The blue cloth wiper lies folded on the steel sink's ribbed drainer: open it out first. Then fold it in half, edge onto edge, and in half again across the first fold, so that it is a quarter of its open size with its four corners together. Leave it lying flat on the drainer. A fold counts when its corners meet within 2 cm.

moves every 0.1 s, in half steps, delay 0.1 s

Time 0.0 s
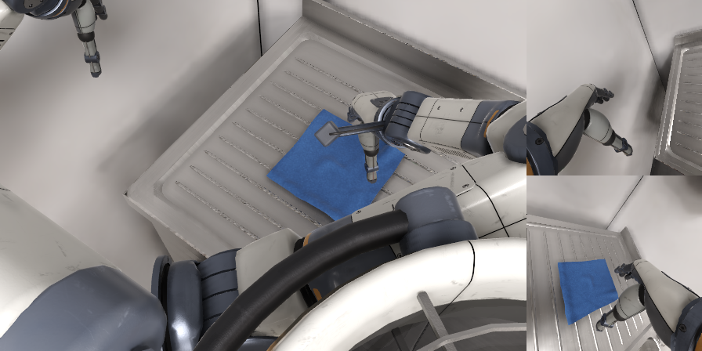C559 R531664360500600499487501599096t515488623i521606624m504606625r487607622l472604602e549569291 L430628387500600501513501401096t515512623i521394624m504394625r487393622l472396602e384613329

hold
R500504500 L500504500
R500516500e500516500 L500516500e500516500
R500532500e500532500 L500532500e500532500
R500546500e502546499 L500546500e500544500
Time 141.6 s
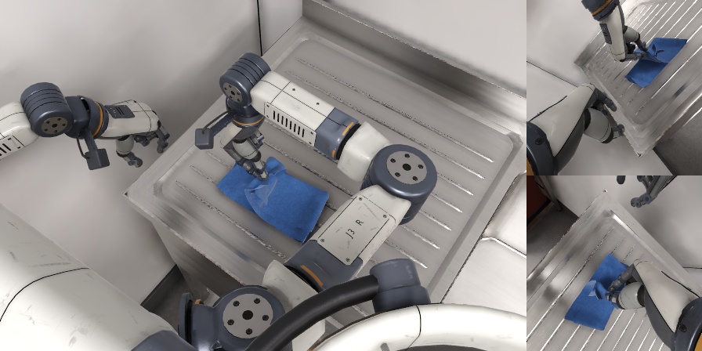C559 R486692363547581466434559547000t515540625i518554626m507545562r490543556l478542551e529639329 L439681370499600500420500440017t515476624i515431625m507456575r490460566l479461559e362637320

R487546509498500497500
R495526503
hold
hold
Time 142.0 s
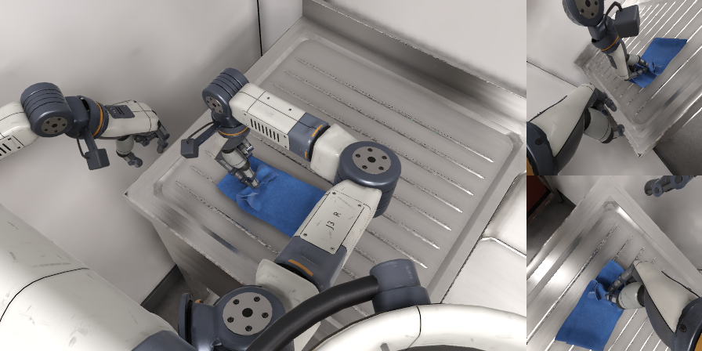C559 R483700365550578464436562546000t515540625i518554626m507545562r490543556l478542551e526642331 L439681370500600500420500440017t515476624i515431625m507456575r490460566l479461559e362637320

hold
R502498499t501515495i501485495
R505496497t501509497i500491497m500499503r500499502l500499501
R505494497t501497499i499503499m500498507r500499504l501499503
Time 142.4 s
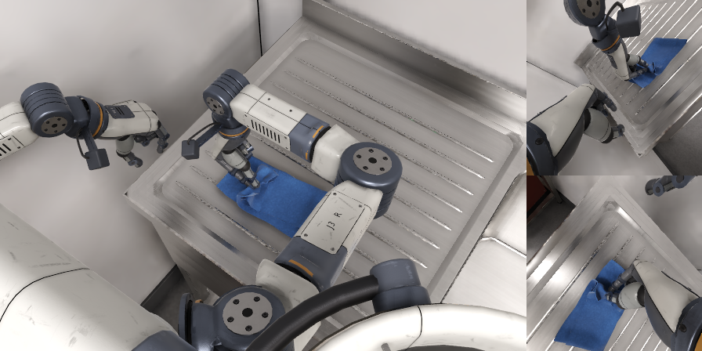C559 R483700365550579464436562546000t514539625i517554626m507545563r490543556l478542551e526642330 L439681370500600500420500440017t515476624i515431625m507456575r490460566l479461559e362637320

R505494497t501490499i498512500m500500508r500498508l501498507
R505494497t501490499i498517500m500501507r500499505l501498505
R505494497t500490499i498512499m500500503l500499502
Rt500496500i499504499m500500502r500500502l500500502
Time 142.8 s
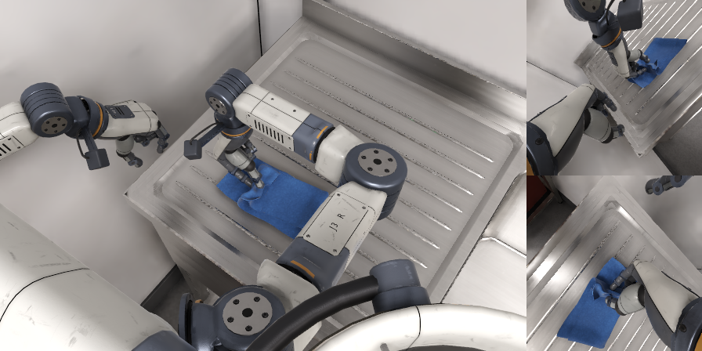C559 R485699364550579464436562546009t515530624i515565626m507545571r490541563l479539557e528642330 L439681370500600500420500440017t515476624i515431625m507456575r490460566l479461559e362637320

Rm500500502l500500502
Ri500499500r500500502
Rm499500502r500500502l500500502
R500498500t500505500i500497500
R498484501505500507500i500496500m500499501
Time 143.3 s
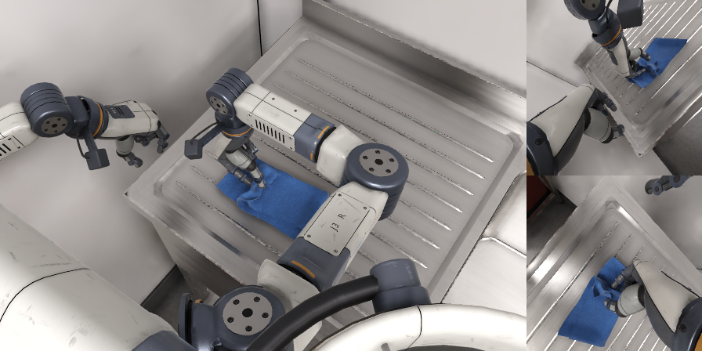C559 R485699364550579464436562546012t515528624i515566625m507544574r490541565l478539559e528641329 L439681370500600500420500440017t515476624i515431625m507456575r490460566l479461559e362637320

R498468504511500512500t500505500
R503462501512500514500t500503500i501496500
R511462495511500516500t500500499i500499500 L504500502
R520474486511500516500t500504499i500496499m500500499l501500499 L521498510
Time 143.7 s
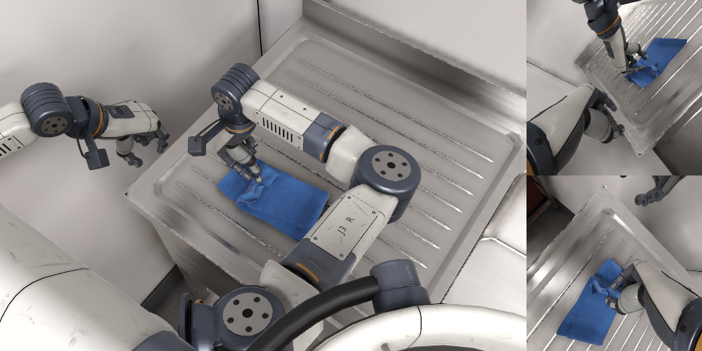C559 R485692364543585470431552550004t515533624i516562625m507543574r490541566l478539560e535639325 L439681370500600500420500440017t515476624i515431625m507456575r490460566l479461559e362637320

R531486481511500516500t500501500i500498500m499500500l501500500 L540494516
R536492478514500520500t500503499i500497499m500500499 L551494518
R539494476517500525500t500506498i501494498m500500497r500500498l500500498 L554496519
R538496474519500528500t500498500i500502500m500501500r500500501l500499500 L552502512
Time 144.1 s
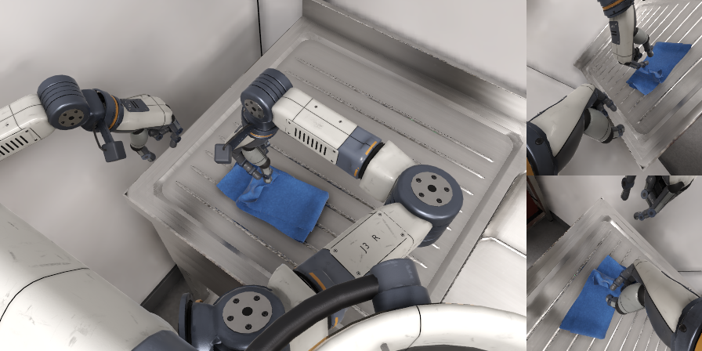C559 R490690361532592478425539554001t515535624i516559625m506543574r490541566l479539560e543637316 L446680373500600500420499440017t515476624i515431625m507456575r490460566l479461559e369636324

R538498474520500530500t500501500i500499500r500499500 L552508508500498500500
R538502474520500530500t500504499i500497499m500500499r500500498l500500499 L554510504500496500500
R539504476520500530500t501509498i501492498m500500497l501500497 L556512500500494500500
R535510476518498526500i501493498r500500497 L553512500500486500500e547496511
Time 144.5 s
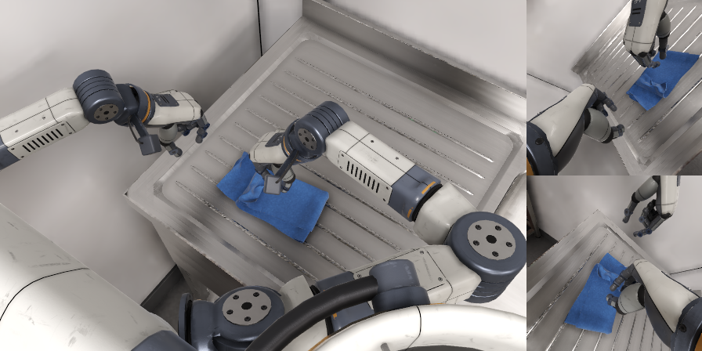C559 R498690355508599494419510558000t515539623i516556623m506544573r490540564l479539558e556628292 L459681375499600499421499438017t515476624i515431625m507456575r490460566l479461559e382637329

R533516477518500522500m500500497r500500497l501501497 L552514498502478499500
R531520478515500519500t499493502i499506502m500499503r500500502l500500503 L551516496503476501500
R531524481512500518500r500501503 L550518492500476500500
R526530485513500518500l500500503 L550520488500474500500
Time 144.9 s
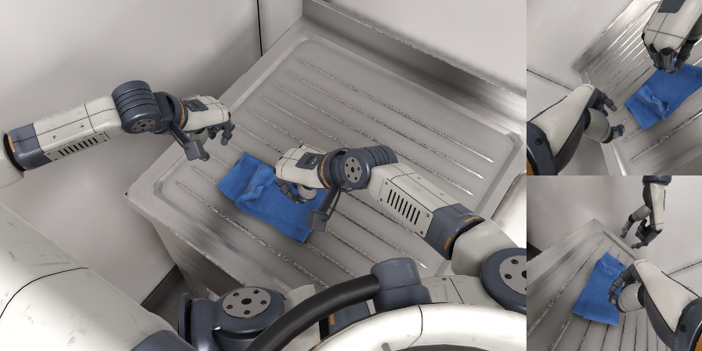C559 R503692351493600505419492558000t516541622i517554623m506544570r490540562l479539556e557622283 L469684375499600499430499428017t515476624i515431625m507456575r490460566l479461559e390637330

R518534490513500515500m500501502r500500502l500500501 L545522484502476499500
R510530493511500512500 L536518485502480499500
R503522498506498508500 L525512490500486500500
R500510500503498505500
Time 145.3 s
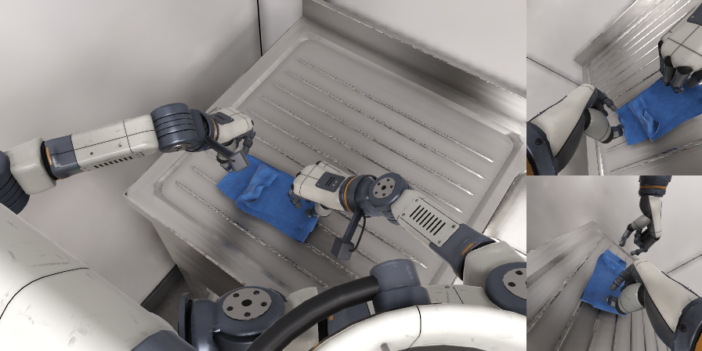C559 R507699349481597514421477557001t515535624i516559625m506544574r490540566l479539559e558622280 L479688372500600499444499417017t515476624i515431625m507456575r490460566l479461559e400639330

R500504500 L503502498
R500500500
L500500500
L503500498
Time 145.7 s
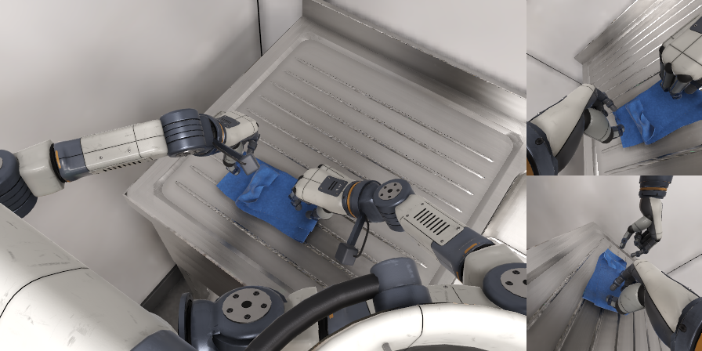C559 R507700349479597515421474556002t515535624i516559625m506544575r490540566l479539559e558623280 L480689371500600499446499416017t515476624i515431625m507456575r490460566l479461559e402640330

R496500501 L520502484
R494500502 L539506468501502502500
R495502503 L548512464
R493502505 L547520465500502500500
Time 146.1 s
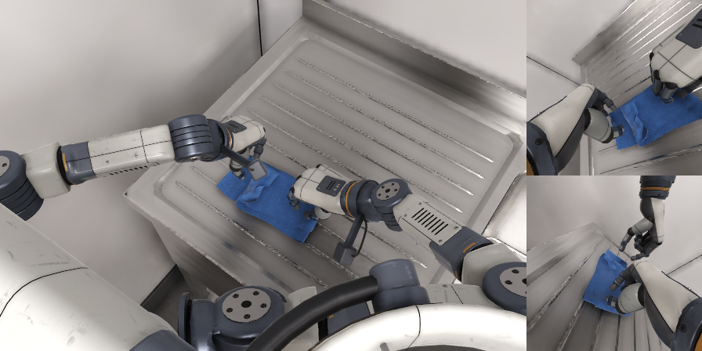C559 R506700349479597515421474556002t515535624i516559625m506544575r490540566l479539559e558623280 L485690368499600499445499416017t515476624i515431625m507456575r490460566l479461559e405640330

R493504505 L537534469500504500500e530512491
R495504503 L529544475
R497504502 L518540488502502499500
L507530495
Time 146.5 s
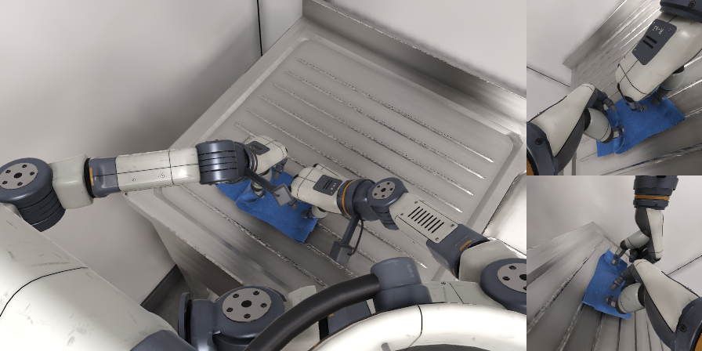C559 R505701350479597515421474556002t515535624i516559625m506544575r490540566l479539559e557623282 L493697361499600500444499417017t515476624i515431625m507456575r490460566l479461559e412643328

R498502501 L500516500e501518494
L499506498
hold
hold
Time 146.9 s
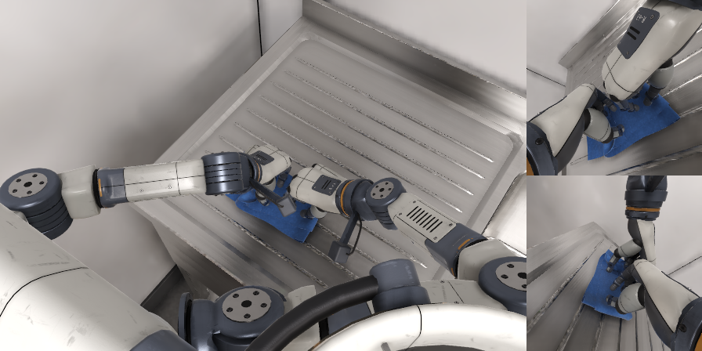C559 R505701350479597515421474556002t515535624i516559625m506544575r490540566l479539559e557624282 L494701361499600500443500418017t515476624i515431625m507456575r490460566l479461559e413647327

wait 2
R500502500
hold
R500504500
hold
